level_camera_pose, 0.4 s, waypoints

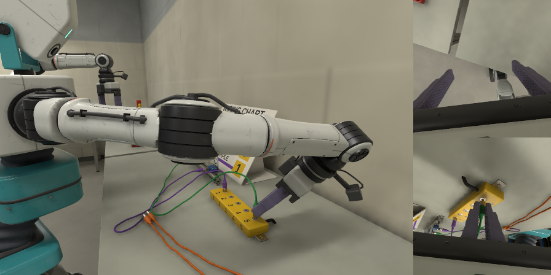R 125 306 507, -52 76 39, -61 0 -80, 12. L -451 146 1056, 0 100 0, 77 0 -63, 128. Base. Camera 363, -1 23 97, 100 2 0
R531576377448576539439500420012 L387536514500600500577500437128 B500500500

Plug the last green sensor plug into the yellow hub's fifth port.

R531580376449576539439500420000
